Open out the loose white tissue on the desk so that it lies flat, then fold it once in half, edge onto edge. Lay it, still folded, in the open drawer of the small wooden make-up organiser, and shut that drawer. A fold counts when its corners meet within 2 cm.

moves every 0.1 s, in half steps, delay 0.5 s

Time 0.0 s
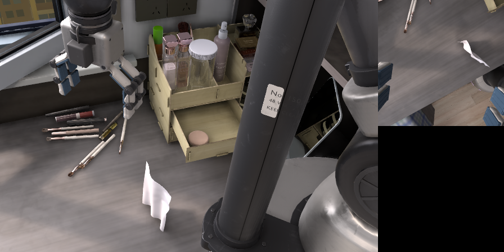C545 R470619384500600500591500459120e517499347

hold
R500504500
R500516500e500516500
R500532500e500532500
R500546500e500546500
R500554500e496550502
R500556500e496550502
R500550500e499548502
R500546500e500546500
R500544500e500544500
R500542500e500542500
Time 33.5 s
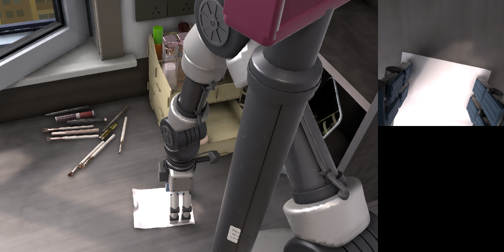C545 R508703387500600500512500401084e523561366

R481462493500500500525
R475470491
R471472489500500500526
R469472490
R473474490
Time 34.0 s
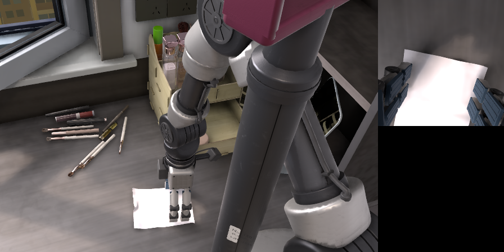C545 R507699387500600500513500401085e524559364

R482482495
hold
hold
hold
R496504500500500500487
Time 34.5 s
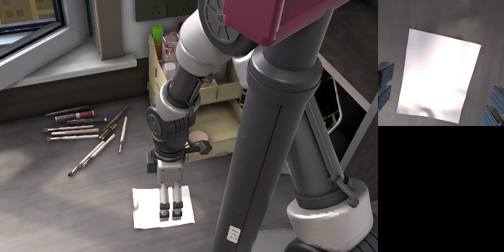C545 R501692385500600500513500401120e524554357

R488506500500500500474
R484508499
R483508501500500500468
R485508502
R485508502500500500472
R484508499
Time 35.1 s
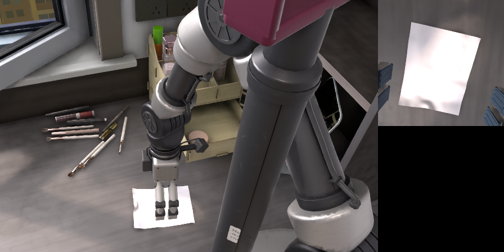C545 R499690384500600500513500401119e524553355

R484508499500498500478
R484508499
R486508500500500500479
R486508500
R486508500500500500480
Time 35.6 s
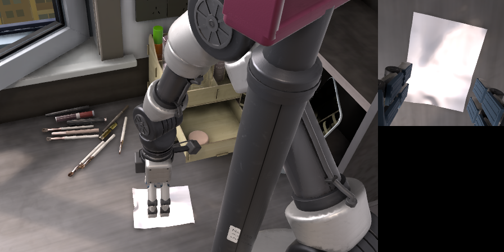C545 R495692384500600500513500401078e521555356

R484508499
R484508499500498500479
R486508500
R487510501499500502490
R490516501
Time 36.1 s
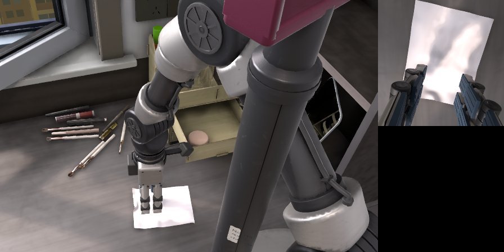C545 R491694384500600500514500401043e518557356

R493522500
R496528500
R497530501
R499522502
R500508500500500500512
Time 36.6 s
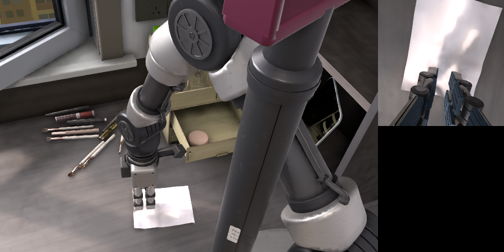C545 R488696384500600500514500401015e515560357

hold
hold
hold
R500504500500500500512
hold
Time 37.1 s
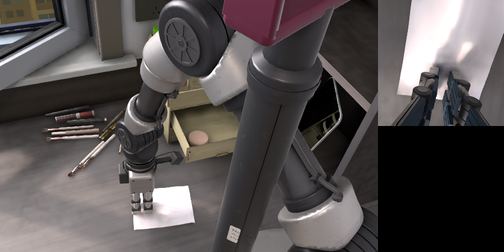C545 R487702384500600500514500401014e512564359

hold
hold
R501502498500500500511
R501504498
hold
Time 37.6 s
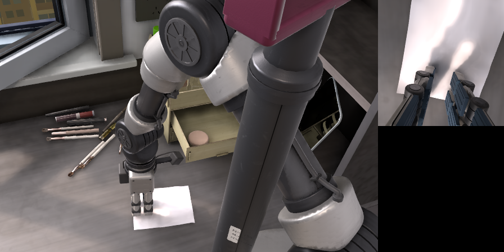C545 R487702384500600500514500401027e512564359

hold
R500504500500500500512
hold
R501506498500500500521
hold
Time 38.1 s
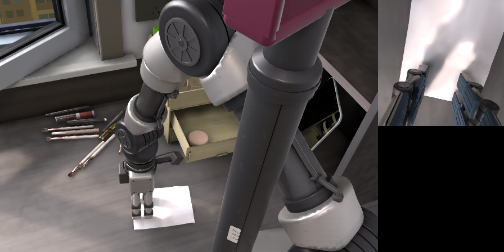C545 R486702384500600500514500401047e512564359

R501506498500500500517
R500506500
R499506502
R499504502
R500500500
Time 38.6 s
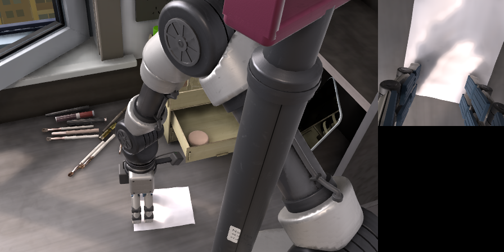C545 R486702384500600500514500401067e512564359

R500484500
R502466501500500500490
R502462501
R504474500500500500477
R504484500
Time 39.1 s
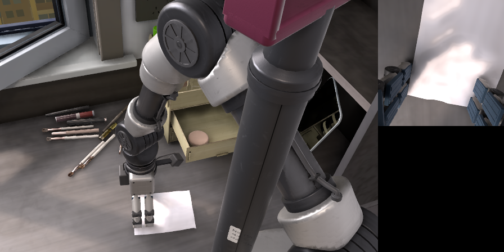C545 R487703384500600500514500401084e512565360

R504486500501500498478
R504486500
R504486500500500500483
R506486502
R506486502500500500479
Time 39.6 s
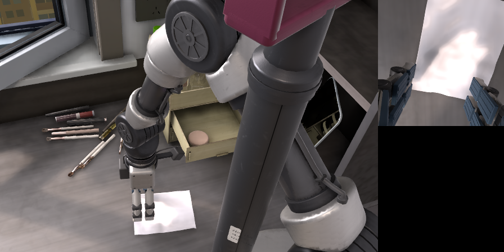C545 R487697384500600500514500401070e514561358

R504486500
R504488500
hold
hold
hold
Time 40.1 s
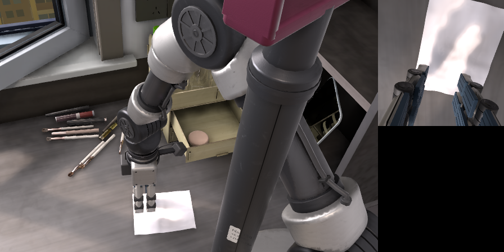C545 R488694384500600500514500401038e517558356

R504516490
R508532484
R509540482
R505536489
R502532494
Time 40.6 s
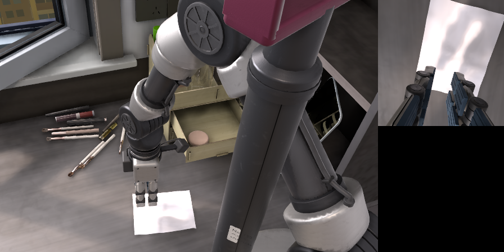C545 R489692385500600500514500401024e518556355

R499530497
R500518500
R500508500
R500504500500500500492
hold
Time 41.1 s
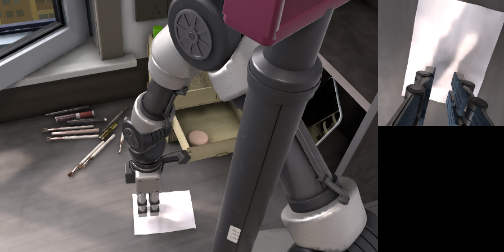C545 R491699382500600500514500401024e515560357

hold
hold
hold
hold
hold
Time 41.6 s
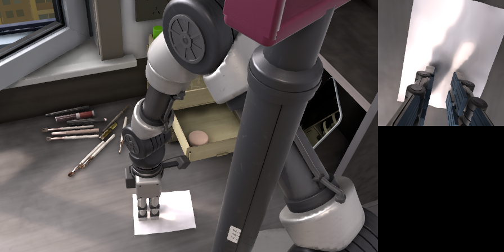C545 R490702381500600500514500401021e513562359

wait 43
R500502500500500500495
hold
hold
R500502500
hold
hold
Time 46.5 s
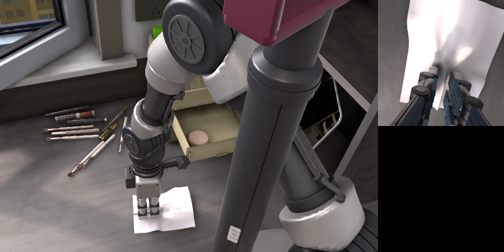C545 R490702381500600500514500401016e513562359

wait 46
R500502500500500500509
R502494501
R502488501500500500520
R504484500
R507486500500500500519
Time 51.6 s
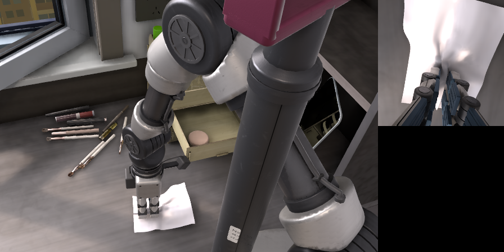C545 R490702381500600500514500401011e513562359

R509490501
R508496503500500500522
R508500503
R509504501500500500519
R509504501
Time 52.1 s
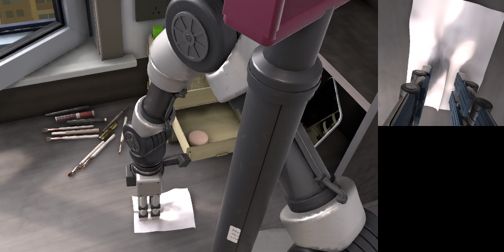C545 R491700382500600500514500401033e514561358

R509506501500500500522
R511506502
R512508500500500500519
R512508500
R511508502500500500521
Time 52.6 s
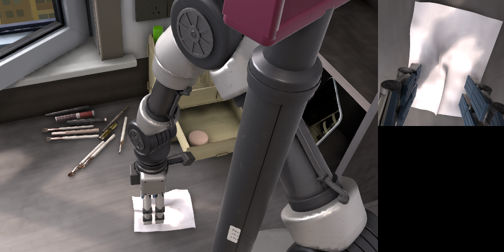C545 R493699382500600500514500401064e516560358

R511508502
R511506502500500500519
R512506500
R509506501
R506506502
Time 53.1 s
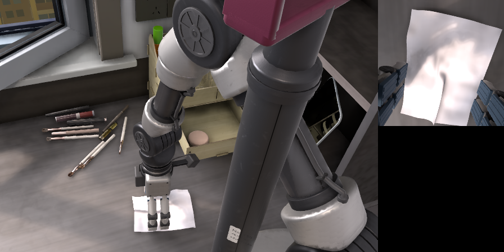C545 R496701382500600500514500401097e516561359

hold
hold
hold
R500508500
R501516498
